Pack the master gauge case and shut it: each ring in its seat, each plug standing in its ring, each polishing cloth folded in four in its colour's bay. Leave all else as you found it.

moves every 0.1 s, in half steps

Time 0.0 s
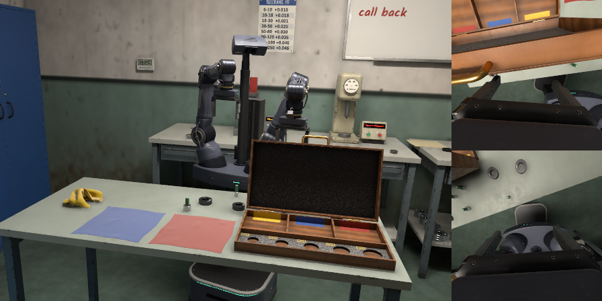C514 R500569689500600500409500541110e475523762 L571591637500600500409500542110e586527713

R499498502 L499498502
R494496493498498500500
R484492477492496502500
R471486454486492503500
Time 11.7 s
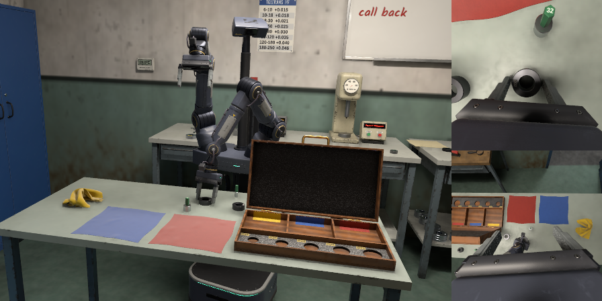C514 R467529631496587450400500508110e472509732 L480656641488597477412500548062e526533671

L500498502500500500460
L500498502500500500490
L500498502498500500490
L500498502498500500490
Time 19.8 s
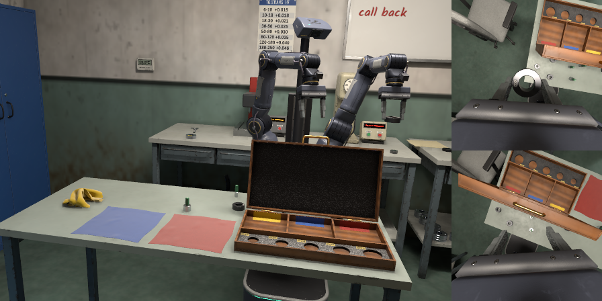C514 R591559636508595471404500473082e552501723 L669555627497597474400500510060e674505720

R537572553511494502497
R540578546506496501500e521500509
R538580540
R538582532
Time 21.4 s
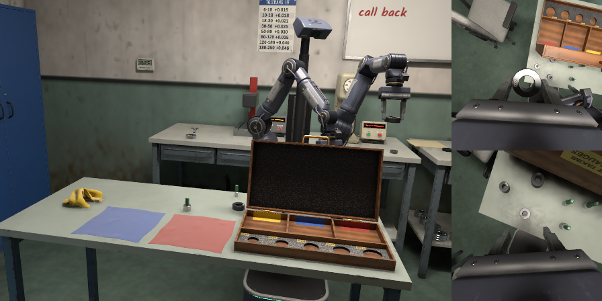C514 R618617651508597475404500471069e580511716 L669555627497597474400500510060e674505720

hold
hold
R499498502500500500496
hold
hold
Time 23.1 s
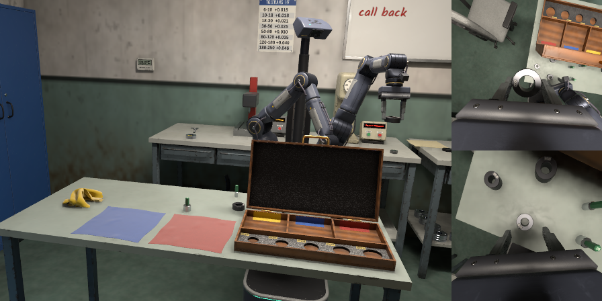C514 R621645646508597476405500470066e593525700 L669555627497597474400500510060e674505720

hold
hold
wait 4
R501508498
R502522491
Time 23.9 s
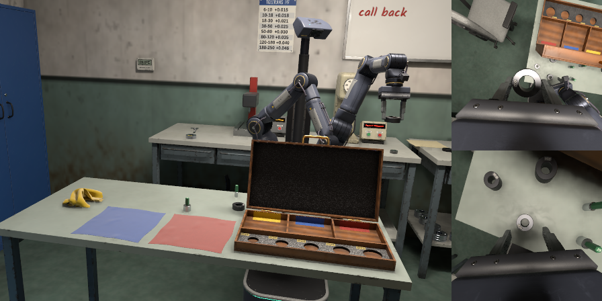C514 R621646645508597476405500470066e593526700 L669555627497597474400500510060e674505720

R505536485498502500500
R505542478
R506538482
R505528488
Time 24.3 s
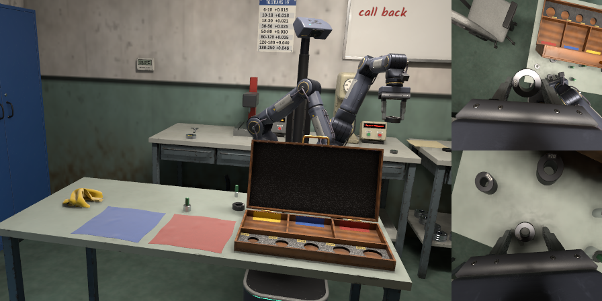C514 R623655641507597475404500471066e596533695 L669555627497597474400500510060e674505720

R503514495
hold
hold
R499498502500500500460
R499498502500500500460
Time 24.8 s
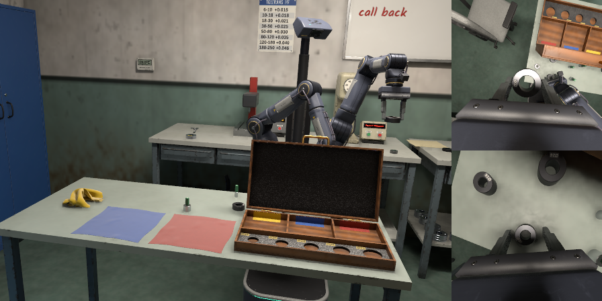C514 R623656640508597475404500471066e597534694 L669555627497597474400500510060e674505720

R499498502500500500460
R499498502500500500460
R498498500500500500460
R498498500500500500490
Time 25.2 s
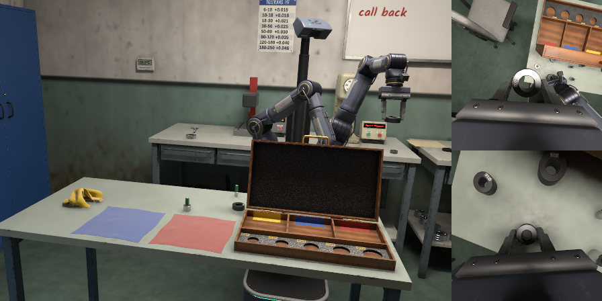C514 R623656640507597475404500471043e597534694 L669555627497597474400500510060e674505720

R499498502500500500490
R499498502500500500490
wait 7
R500498500
hold
hold
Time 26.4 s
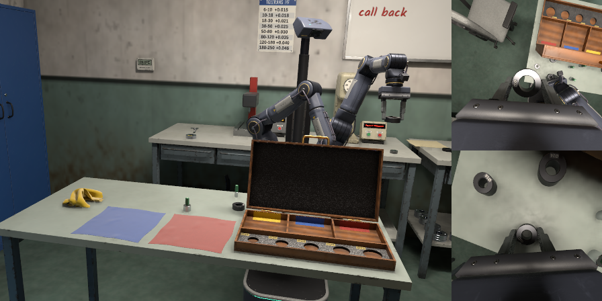C514 R623656640507597476404500471043e597534693 L669555627497597474400500510060e674505720

hold
R499484502
R500468502
R500448502
R499436504
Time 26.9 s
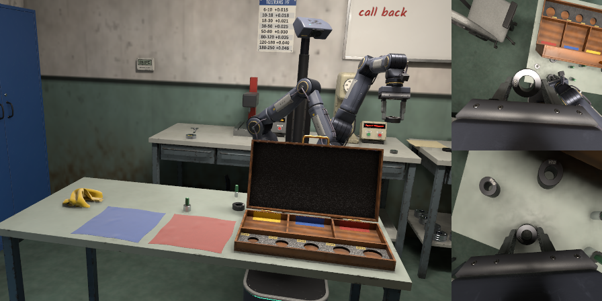C514 R623650640507597476404500471043e595531696 L669555627497597474400500510060e674505720

R493428506
R489424507
R480422511500502500500
R475422514500504500500
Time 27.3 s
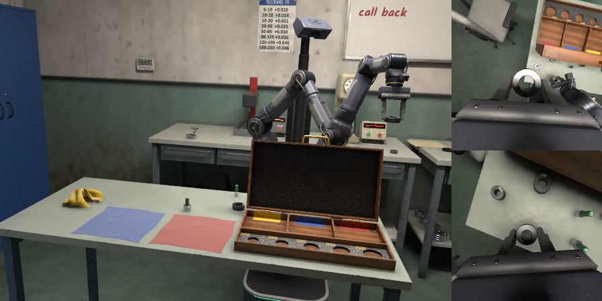C514 R621635641507597475404500471043e589522702 L669555627497597474400500510060e674505720

R466422520498506500500
R462424523498508500500
R457422529500508500500
R453420528500510500500
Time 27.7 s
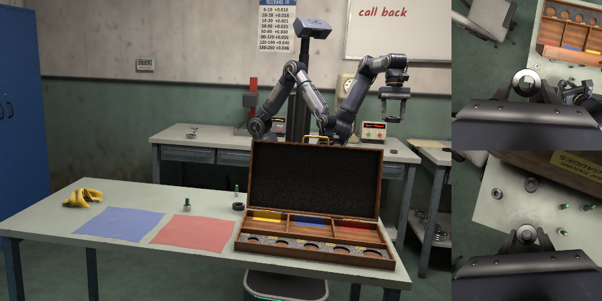C514 R614620645506596474403500476043e580512711 L669555627497597474400500510060e674505720

R449418526500510500500e449462555
R450422522500508502500e450468551
R449424518500508502500e449472545
R445426511500508500500e445476538
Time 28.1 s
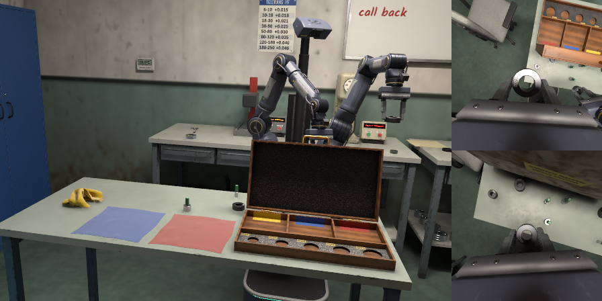C514 R604603650504597474402500482043e568504722 L669555627497597474400500510060e674505720

R439428504500510500500
R434430497500510500500
R432430489500508500500
R430432484500508500500
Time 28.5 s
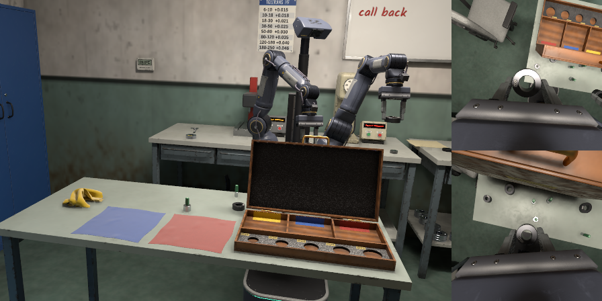C514 R591589649503597474401500488043e556501728 L669555627497597474400500510060e674505720

R428436482500510502500
R430436482500510502500
R430436482498508500500
R428436482498508500500
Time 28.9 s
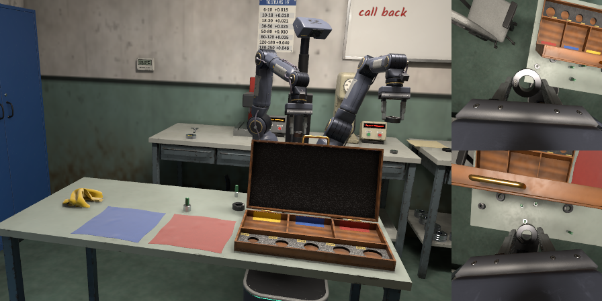C514 R576576645501597474400500495043e547500730 L669555627497597474400500510060e674505720

R428438484500508500500
R426436484500510500500
R426438484500510500500
R426440484500508500500
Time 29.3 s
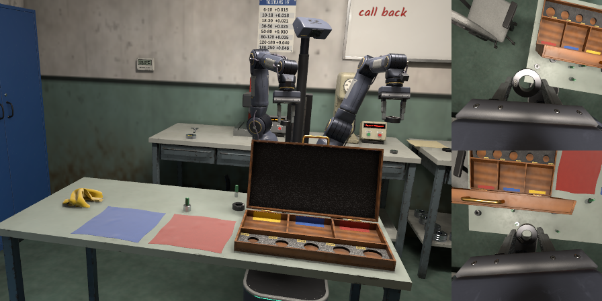C514 R561563641500597474400500501043e540500731 L669555627497597474400500510060e674505720

R440448488500506500500
R459460491498506500500
R478478495
R492490500
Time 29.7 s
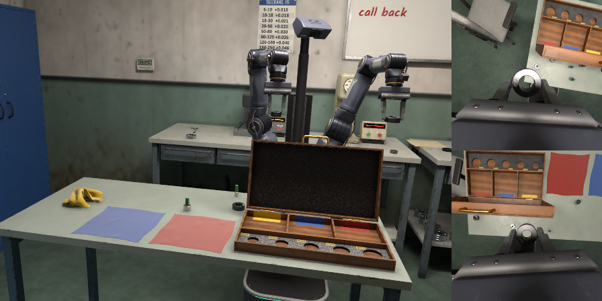C514 R552555638499596474400500505043e538500730 L669555627497597474400500510060e674505720

hold
hold
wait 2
R500500502
hold
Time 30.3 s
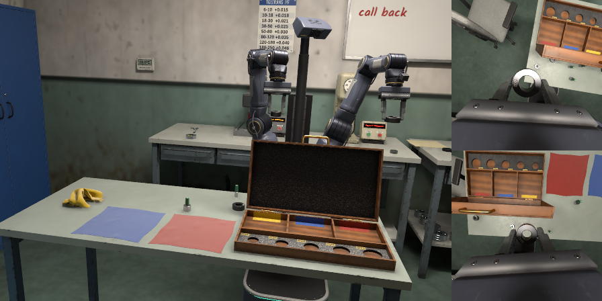C514 R552555638499596474400500505043e538500730 L669555627497597474400500510060e674505720

hold
hold
B504500500
B515501500
R498498500 B531503501
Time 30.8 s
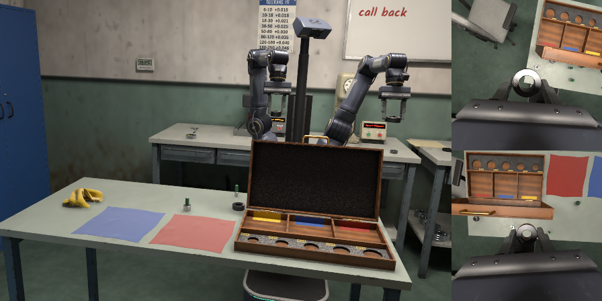C514 R552555635499596473400500505043e538500728 L669555624497596473400500510060e673505717

B545504501
B554504501
B557504500
B555505500
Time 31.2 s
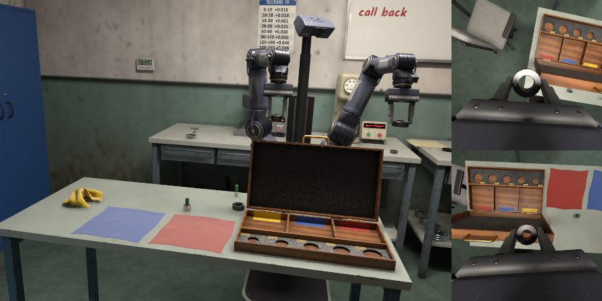C514 R549555612499597474400500505043e536500707 L666556601498597474400500510060e671505697

B547504501
B535503501
B518501500
hold
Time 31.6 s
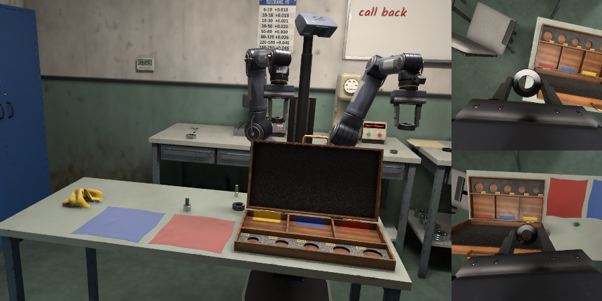C514 R548555599499597474400500505043e534500693 L665556589498597474400500509060e670505683

hold
hold
hold
hold
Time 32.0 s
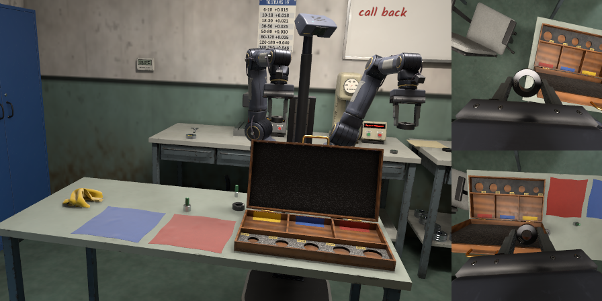C514 R548555600499597474400500505043e534500693 L665555589498597474400500509060e670505682

hold
hold
hold
hold
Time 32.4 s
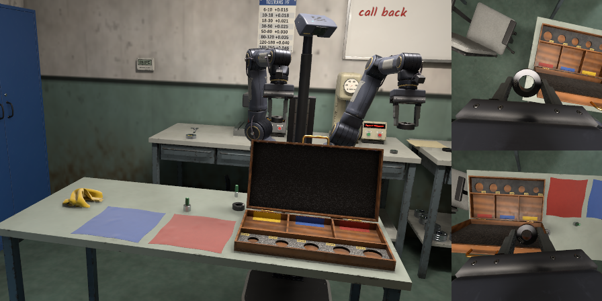C514 R548555600499596474400500505043e534500693 L665555589498596474400500509060e670505682

hold
R498506484500498500500
R500514465500496500500
R504526439500494500500
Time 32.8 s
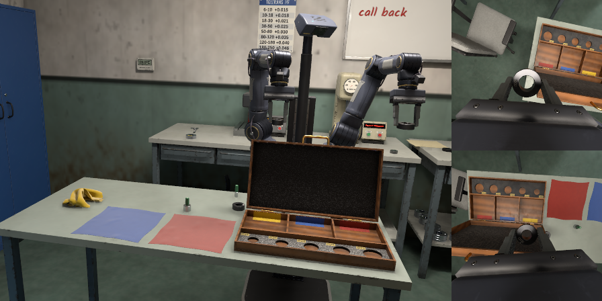C514 R549557595499597474400500503043e537500689 L665555589498596474400500509060e670505682

R507536424500494500500
R507552418500494500500
R504564423500494500500
R501568434498494500500
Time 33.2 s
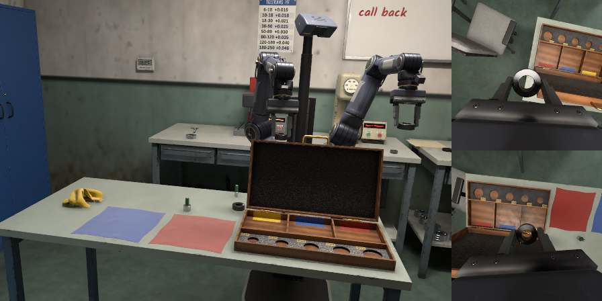C514 R550569578500597475400499498043e545504673 L665555589498597474400500509060e670505682

R499562445
R501562451
R503568452
R501574452
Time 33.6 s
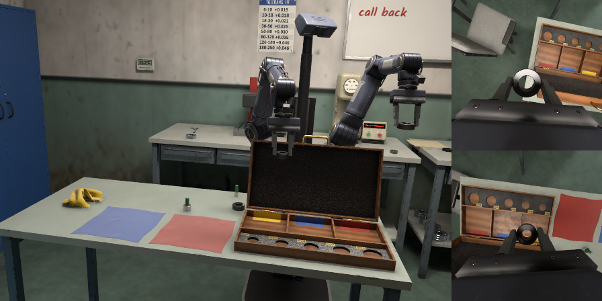C514 R551583567500597475400499498043e549510661 L665555589498597474400500509060e670505683

R502578454
R502580454e519542440
R503582452
R501580452
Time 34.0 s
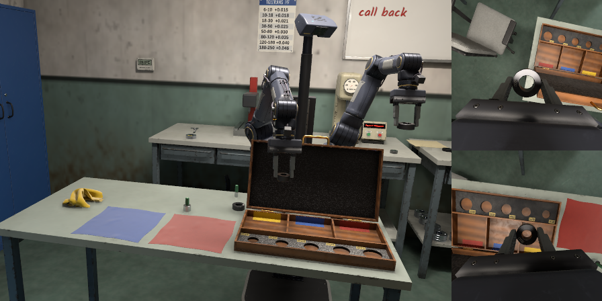C514 R552601557500597474400499498043e552518648 L666555589498596474400500509060e670505683

R500576455
R500562465
R501546477
R500522490
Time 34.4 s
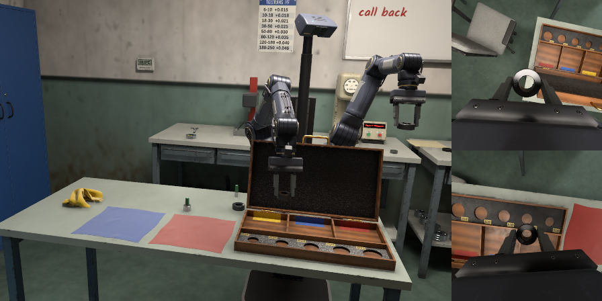C514 R552613550500597474400499498043e553527639 L665555589498597474400500509060e670505683

R500506498
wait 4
R497498503
hold
hold
hold
R498512499
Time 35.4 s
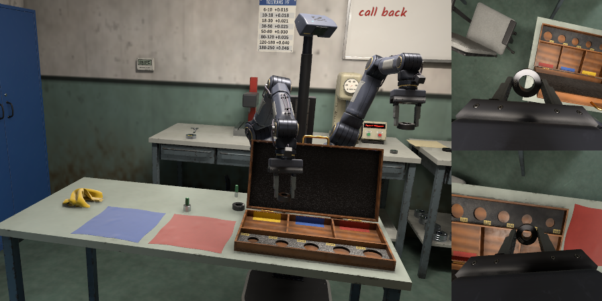C514 R552614549500597474400499498043e553528638 L665555589497597474400500509060e670505683

R499532494
R500556490
R501568485500500498500
R501578485
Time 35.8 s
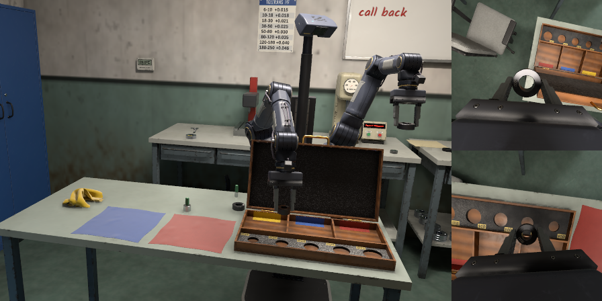C514 R552626546500597475400500498043e553534633 L666555589497597474400500509060e670505683

R499576488
R500562490
R498544492
R497520497
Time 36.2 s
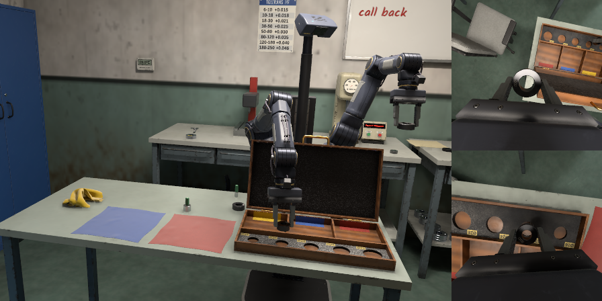C514 R552639544501597474400500498043e553542628 L665555589497597474400500509060e670505683

hold
hold
hold
R499502504
R499512504
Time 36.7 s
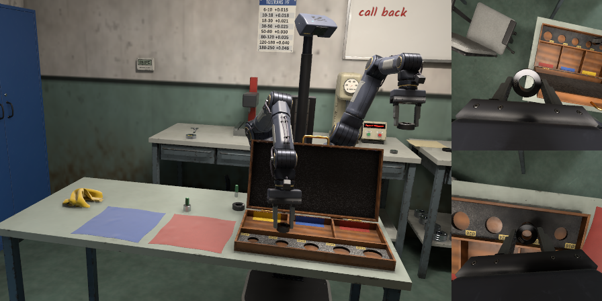C514 R552639544501597474400500498043e553543627 L665555589497597474400500509060e670505683

R499522504500502500500
R499528504
R499530504
R499532506
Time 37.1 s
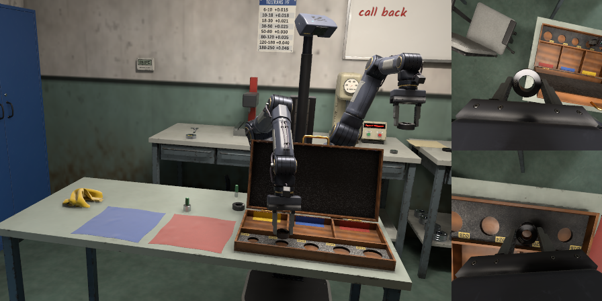C514 R552646544500597474400500498043e554546626 L665555589497597474400500509060e670505683

R499524504
R497516505
hold
R499502504
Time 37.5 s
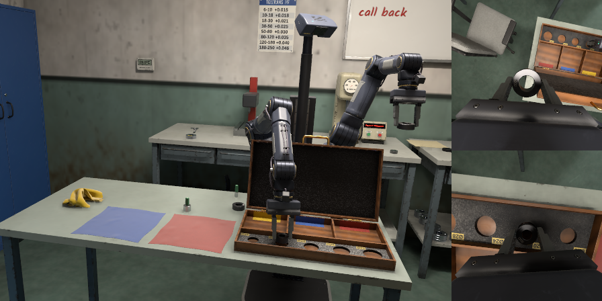C514 R552649545500597474400500498043e554548625 L665555589497597474400500509060e670505683

hold
hold
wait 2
R498498500e508506498
R498500500
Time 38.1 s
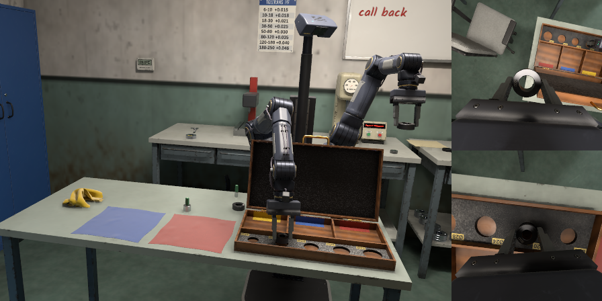C514 R552650545500597474400500499043e554548625 L665555589498597474400500509060e670505683

R499504502
R497504503
R497504503
R499504502
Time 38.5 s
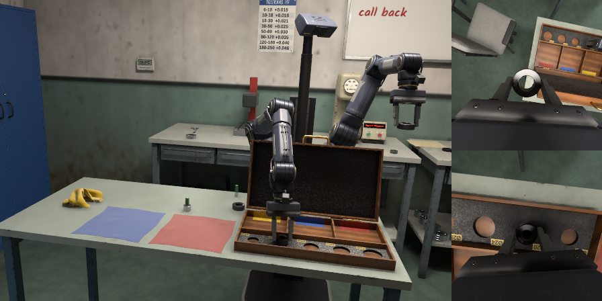C514 R552651545500597474400500498043e555549624 L665555589498597474400500509060e670505683

R498504500
R498504500
hold
hold
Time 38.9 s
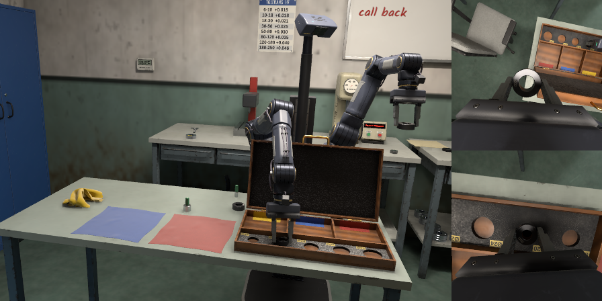C514 R552652544500597474400500498043e554550624 L665555589497597474400500509060e670505683

hold
R499500504
R499502504
R499502504
R499500502
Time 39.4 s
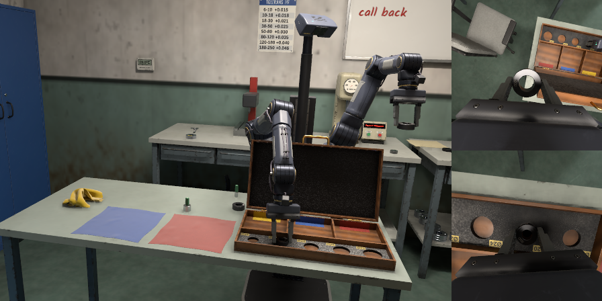C514 R552653545500597474400500498043e555550624 L665555589497597474400500509060e670505683

R499500502
hold
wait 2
R499500502500500502519
hold
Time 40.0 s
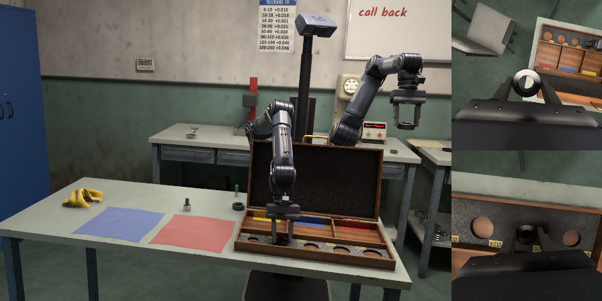C514 R552653545500597474400500499043e555551624 L665555589497597474400500509060e670505683

hold
hold
R500500502
hold
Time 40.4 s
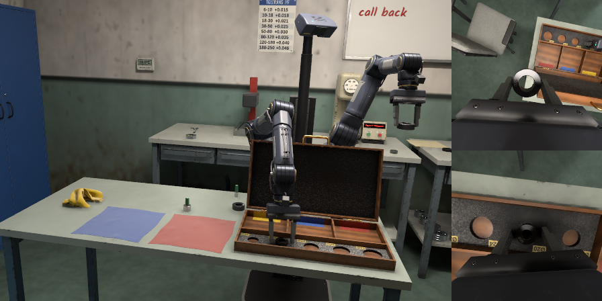C514 R552653545500597475400499498062e555551624 L665555589497597474400500509060e670505683

hold
hold
R499484502 L485498487
R499468504 L470502470
R499446504 L453508449
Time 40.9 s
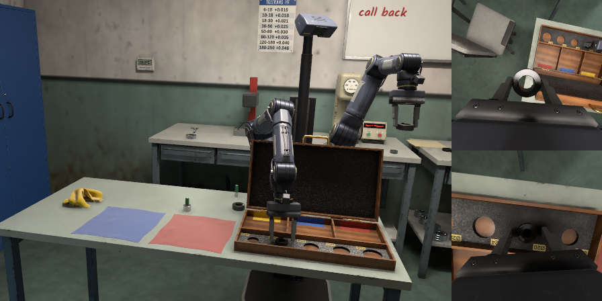C514 R552650545500597474400499498062e555549625 L663556586497597474400500509060e669505679

R497430507 L442512436
R501414512 L438516428
R501410520 L437518426
R500414527 L442522429
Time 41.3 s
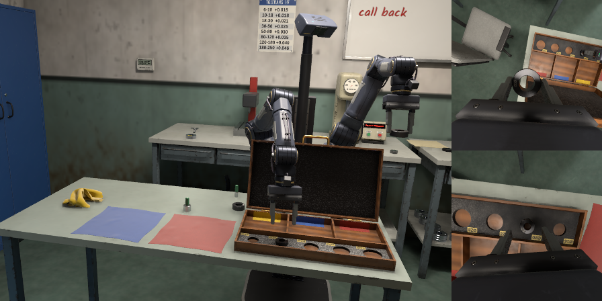C514 R552634547500597474400499498062e555538630 L651560571498597474400500509060e665505664

R499418531 L445528433498502500500
R500416533500502500500 L453536439
R500408537 L459546446
R501406539 L467556454
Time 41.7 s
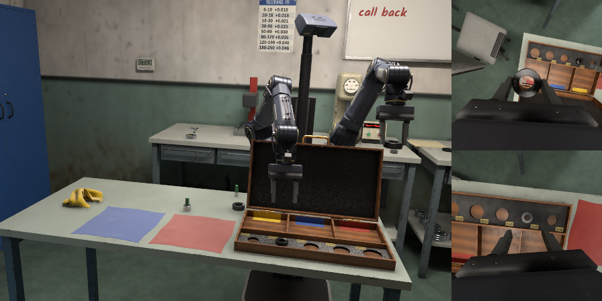C514 R552617553499597474400499499062e554526640 L641568558497597474401500510060e659508650

R501406539 L470564460
R501408539500502500500e499458549 L475574463
R501406539e499460549 L477584464
R501408539e495464548 L480588466
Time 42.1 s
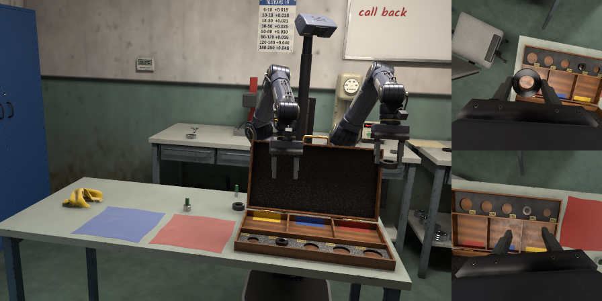C514 R553598561499596474400499500062e553516651 L636584549497597474401500510060e656513639

R500408537e492468545 L480588466
R501414539 L478588468
R502418543500502500500 L478586468
R504424552 L480588468
